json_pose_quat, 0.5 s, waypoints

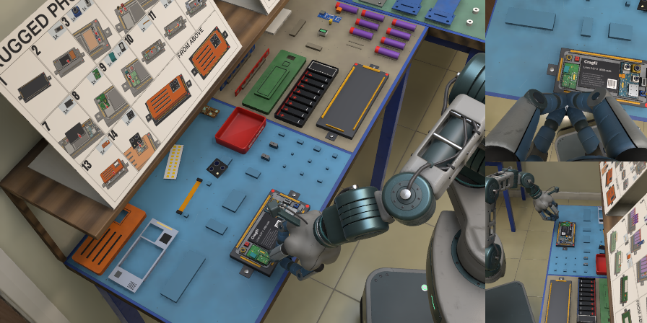R 478 65 74, 48 -13 -87, -78 -52 -36, 4, tips 0 -9 158, 11 0 158, 0 15 158, -14 0 158. Base. Camera 434 551 1061, 12 -58 -81, -99 -10 -8
{"arm": {"position": [0.478, 0.065, 0.074], "rotation": [0.067, -0.834, 0.487, -0.251], "gripper": 0.004, "thumb": [0.000, -0.009, 0.158], "index": [0.011, 0.000, 0.158], "middle": [0.000, 0.015, 0.158], "ring": [-0.014, 0.000, 0.158]}, "base": [0.000, 0.000, 0.000]}

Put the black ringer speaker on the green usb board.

{"arm": {"position": [0.510, 0.056, 0.066], "rotation": [0.054, -0.809, 0.527, -0.254], "gripper": 0.000, "thumb": [0.000, -0.001, 0.153], "index": [0.001, 0.000, 0.152], "middle": [0.000, 0.004, 0.153], "ring": [-0.002, 0.000, 0.152]}}
